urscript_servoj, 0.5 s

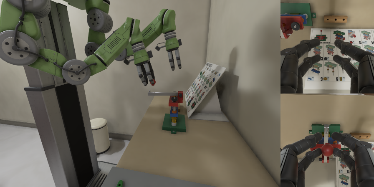R joints -46 -19 66 82 59 -160 16, 393 62 217, 27 2 -96, -7 100 0, 16, tips 18 -16 146, 18 16 146, -18 18 147, -18 -18 147. L joints 2 -20 91 55 117 152 25, 515 214 269, 21 1 -98, -1 100 1, 26, tips 18 21 147, 18 -21 147, -18 -21 146, -18 20 147. Torso joints 736. Base. Camera 543 -552 345, -30 91 -28, 95 29 -6
servoj([-0.8057, -0.3286, 1.1470, 1.4380, 1.0254, -2.7907, 0.2833]) # right
rq_move(222) # right
set_thumb([0.018, -0.016, 0.146]) # right
set_index([0.018, 0.016, 0.146]) # right
set_middle([-0.018, 0.018, 0.147]) # right
set_ring([-0.018, -0.018, 0.147]) # right
servoj([0.0346, -0.3459, 1.5861, 0.9670, 2.0368, 2.6477, 0.4417]) # left
rq_move(202) # left
set_thumb([0.018, 0.021, 0.147]) # left
set_index([0.018, -0.021, 0.147]) # left
set_middle([-0.018, -0.021, 0.146]) # left
set_ring([-0.018, 0.020, 0.147]) # left
set_torso([0.736])
set_base([0.000, 0.000, 0.0000])

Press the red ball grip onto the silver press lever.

servoj([-0.8404, -0.3819, 1.1197, 1.4805, 0.9763, -2.7406, 0.3209]) # right
rq_move(221) # right
set_middle([-0.018, 0.002, 0.141]) # right
set_ring([-0.018, -0.002, 0.141]) # right
servoj([0.0339, -0.3478, 1.5862, 0.9699, 2.0366, 2.6467, 0.4429]) # left
rq_move(201) # left
set_thumb([0.018, 0.022, 0.147]) # left
set_index([0.018, -0.022, 0.147]) # left
set_ring([-0.018, 0.021, 0.147]) # left
set_base([0.000, 0.000, 0.0004])
